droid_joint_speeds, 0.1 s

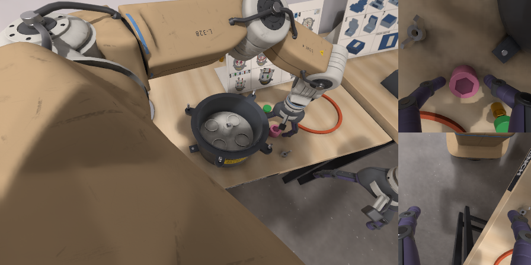R joints 93 5 -96 82 -84 3 77, 398 -94 128, 0 0 -100, 0 100 0, 126, tips 0 -74 146, 0 74 147. L joints 88 0 -126 50 -59 20 81, 485 163 26, 0 0 -100, -42 91 0, 56, tips 0 37 146, 0 -36 147. Torso joints 514. Base. Head 55 60. Camera 60 55 586, 28 41 -87, 82 -57 0

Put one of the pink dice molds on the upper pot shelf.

[0.00, 0.00, 0.00, 0.00, 0.00, 0.00, 0.00, 0.00, 0.000, 0.000, 0.000, 0.000, 0.000, 0.000, 0.00, 0.00, 0.00, 0.00, 0.00, 0.00, 0.00, 0.55, 0.000, 0.000, 0.000, 0.000, 0.000, 0.000, 0.000, 0.000, 0.000, 0.00, 0.00, 0.00]
